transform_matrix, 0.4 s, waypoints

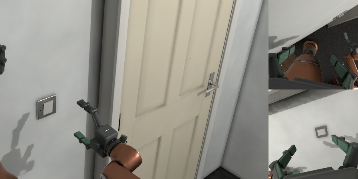R 582 -280 1235, 70 71 10, 9 5 -99, 138. L 432 13 1478, 0 0 -100, 0 -100 0, 138. Camera -655 -400 2070, 87 -5 -49, -1 -100 9
right matrix: 0.708 0.094 0.700 0.582 -0.706 0.054 0.706 -0.280 0.028 -0.994 0.105 1.235; gripper: 0.138
left matrix: 1.000 0.000 -0.001 0.432 0.000 -1.000 0.001 0.013 -0.001 -0.001 -1.000 1.478; gripper: 0.138

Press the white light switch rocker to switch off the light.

right matrix: 0.708 -0.002 0.706 0.574 -0.706 -0.001 0.708 -0.279 -0.001 -1.000 -0.002 1.205
left matrix: 1.000 0.000 -0.001 0.432 0.000 -1.000 0.001 0.014 -0.001 -0.001 -1.000 1.478
